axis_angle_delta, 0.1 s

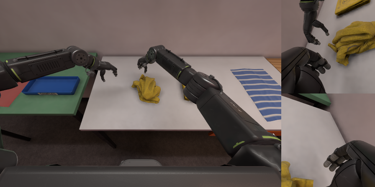R 692 -11 939, 0 0 -100, 77 63 0, 39, tips 13 13 105, 18 64 106, 3 65 105, -10 66 102, -23 67 92. L 561 176 1001, 0 0 -100, -61 79 0, 59, tips 13 -4 105, 18 -75 106, 3 -76 105, -10 -76 102, -24 -78 90. Base. Head 0 54. Camera 128 1 1453, 58 0 -82, 0 -100 0

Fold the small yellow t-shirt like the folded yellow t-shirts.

right position: 0.3 0.3 -1.3; rotation: -0.54 -0.82 -0.18 0.3; gripper: 3.6; thumb: 0.0 0.2 0.0; index: 0.0 -0.2 0.0; middle: 0.0 -0.2 0.0; ring: 0.0 -0.2 0.0; little: 0.0 -0.2 0.0
left position: 0.0 0.0 0.0; gripper: 6.0; thumb: 0.0 0.0 0.0; index: 0.0 -0.1 0.0; middle: 0.0 0.0 0.0; ring: 0.0 0.0 0.0
base: 0.0 0.0 0.0
